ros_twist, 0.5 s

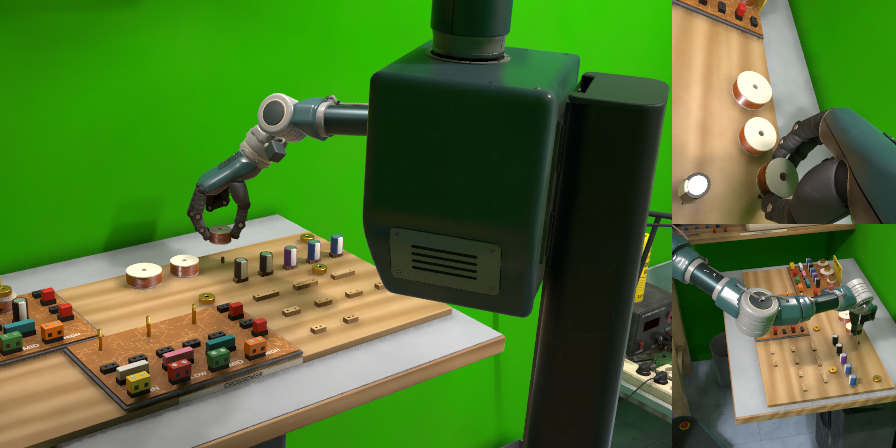R 552 -490 76, 1 0 -100, 90 43 0, 31, tips 15 23 124, 23 69 125, 6 69 125, -10 40 57, -21 40 52. Base. Camera -150 931 705, 31 -88 -36, -94 -35 4

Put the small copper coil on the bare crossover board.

twist: {linear: {x: -0.075, y: 0.254, z: 0.021}, angular: {x: 0.00, y: 0.01, z: 0.04}}
gripper: {position: 0.016}
thumb: {thumb_x: -0.002, thumb_y: -0.002, thumb_z: 0.001}
index: {index_x: 0.000, index_y: 0.000, index_z: 0.000}
middle: {middle_x: 0.000, middle_y: 0.000, middle_z: 0.000}
ring: {ring_x: -0.001, ring_y: 0.005, ring_z: -0.002}
little: {little_x: -0.001, little_y: 0.002, little_z: -0.002}
cmd_vel: {linear: {x: 0.000, y: 0.000}, angular: {z: 0.000}}
